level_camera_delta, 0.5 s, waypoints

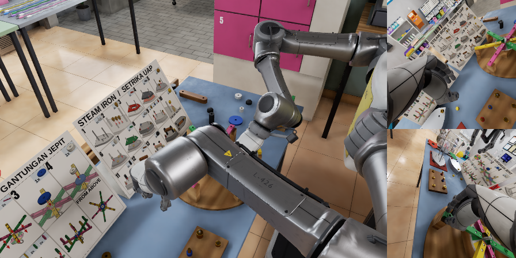R 123 704 584, -2 100 -5, -86 -4 -51, 10, tips 16 35 134, 26 61 135, 7 61 135, -11 47 60. L -91 560 412, 0 100 0, 61 0 -79, 32, tips 15 -27 134, 25 -75 135, 7 -75 135, -11 -44 71. Base. Camera 804, -1 66 76, 100 2 0

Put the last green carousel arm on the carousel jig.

R499503499502501501490t498509498i499496499m500496499r500499500 L500500500500500500499t500501500i500501500m500500500r500500500 B500500500
